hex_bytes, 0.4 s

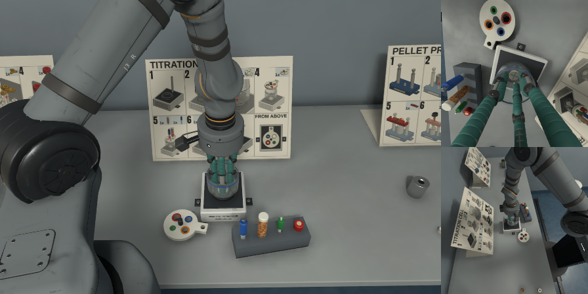R -12 619 525, 0 100 0, -86 0 51, 29. Base. Camera 702, -2 69 73, 100 3 0

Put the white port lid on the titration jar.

8037F170D800800800D4E800800800
